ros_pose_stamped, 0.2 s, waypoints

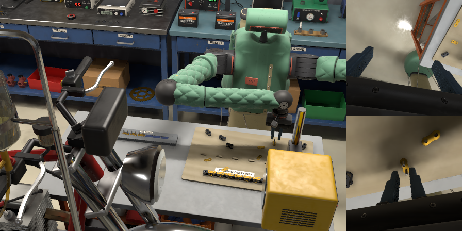R 563 67 50, 0 0 -100, -12 -99 0, 20. L 647 427 279, 0 0 -100, 0 -100 0, 110. Base. Camera 2142 -201 1342, -79 -11 -60, -12 99 -1
right_pose: {position: {x: 0.5625, y: 0.0666, z: 0.0501}, orientation: {x: 0.998, y: -0.061, z: -0.002, w: 0.001}}
right_gripper: {position: 0.0197}
left_pose: {position: {x: 0.6465, y: 0.4268, z: 0.2789}, orientation: {x: 1.000, y: 0.000, z: -0.001, w: 0.001}}
left_gripper: {position: 0.1100}
base: {forward: 0.0000, left: 0.0000, turn_left: 0.000}

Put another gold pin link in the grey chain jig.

right_pose: {position: {x: 0.5635, y: 0.0666, z: 0.0497}, orientation: {x: 0.998, y: -0.062, z: -0.002, w: 0.001}}
left_pose: {position: {x: 0.6468, y: 0.4270, z: 0.2786}, orientation: {x: 1.000, y: 0.000, z: -0.001, w: 0.001}}
